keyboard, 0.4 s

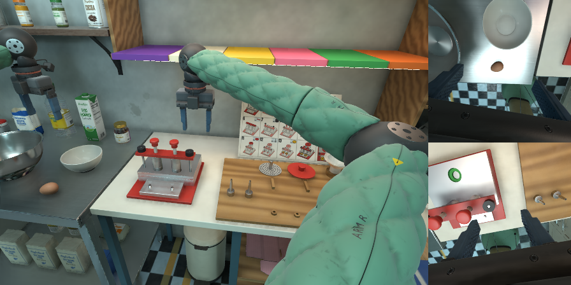R -55 314 666, 0 100 0, 99 0 -14, 66. L -555 280 689, 0 100 0, 95 0 -32, 110. Base. Camera 551, 0 49 87, 100 -1 0

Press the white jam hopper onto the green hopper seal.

R> d92 r3 s10 z16
